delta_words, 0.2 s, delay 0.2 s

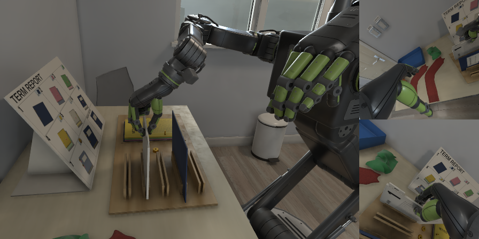R -70 305 572, -1 100 0, -98 -1 -18, 0, tips 15 38 124, 24 53 125, 6 53 125, -10 40 62, -21 40 56. L 197 125 347, 0 100 0, 92 0 39, 96, tips 15 12 123, 21 -106 124, 4 -106 125, -13 -107 122, -28 -104 102. Base. Camera 466, 3 43 90, 100 -6 0

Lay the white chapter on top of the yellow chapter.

R left 5 up 37 away 31t502515494i498493497m499493497r500501495l500501497 L right 0 tipaway 0 B500500500
